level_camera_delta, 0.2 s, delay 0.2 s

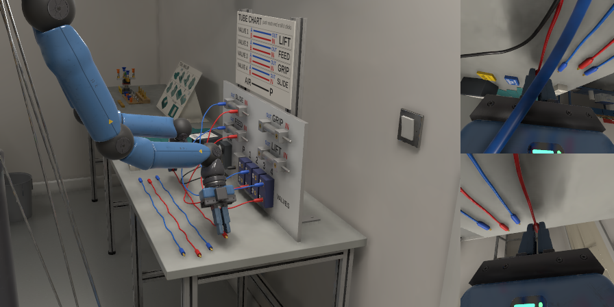R -6 686 1400, 20 82 -53, 93 0 36, 10. L -206 685 1926, -20 82 53, -93 0 -36, 11. Base. Camera 734, 1 31 95, 100 -2 0

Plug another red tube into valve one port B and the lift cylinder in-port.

R437428481499486500490 L450436461501513501490 B500500500
